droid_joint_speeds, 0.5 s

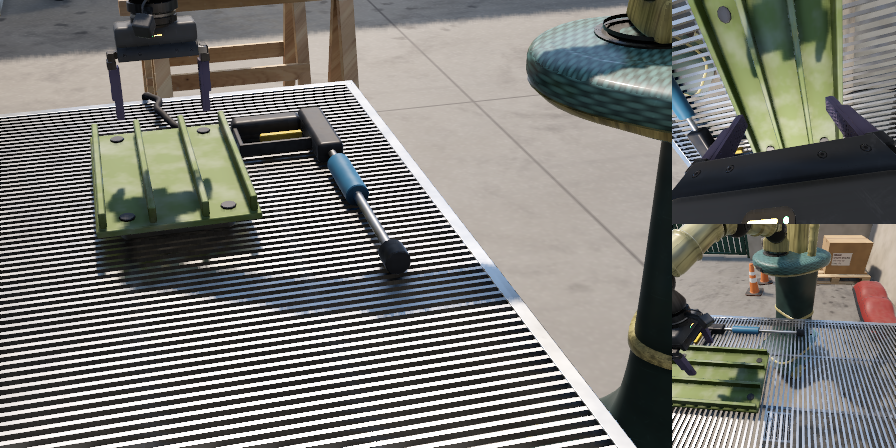R joints -34 71 -11 38 16 73 70, 634 367 143, -6 6 -100, 70 72 0, 110. Torso joints 730. Camera -298 1403 656, 47 -75 -46, -85 -52 -2

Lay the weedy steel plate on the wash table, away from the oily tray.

[0.01, 0.07, 0.00, -0.14, 0.00, 0.08, 0.03, 0.00, 0.000]
